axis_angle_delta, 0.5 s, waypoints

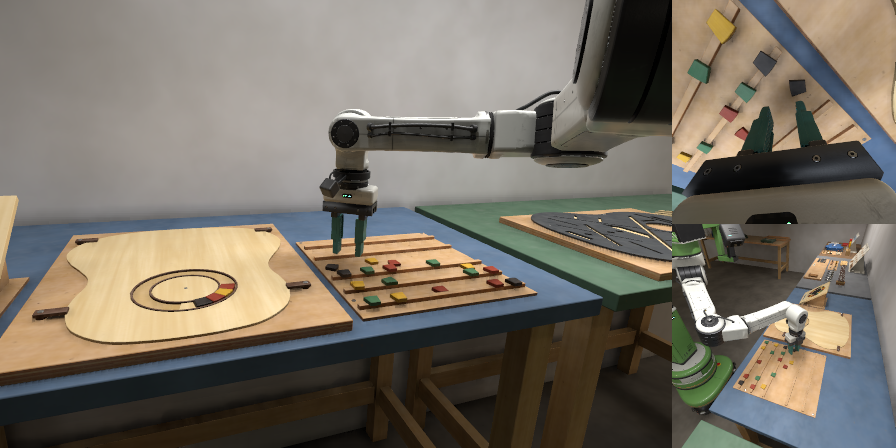R 862 -51 32, 0 0 -100, 67 74 0, 34. Base. Camera 167 315 295, 87 -42 -27, -43 -90 4

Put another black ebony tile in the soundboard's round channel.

position: 0.1 1.5 0.6; rotation: -0.03 -0.02 1.00 0.5
base: 0.0 0.0 0.0
